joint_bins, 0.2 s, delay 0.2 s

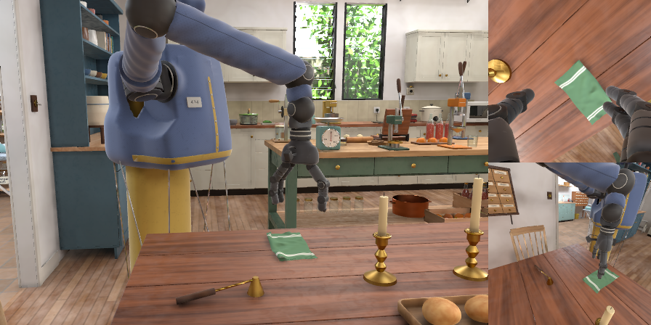R joints 109 36 -117 111 -70 9 -20, 710 -178 172, 0 0 -100, -100 -3 0, 122, tips 0 -73 176, 15 72 178, -15 72 178. Torso joints 682. Camera 1307 -1169 464, -62 77 -16, 78 63 0

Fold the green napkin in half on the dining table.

129 128 128 128 127 129 128 204 128 128 128 128 128 128 128 128 128 128
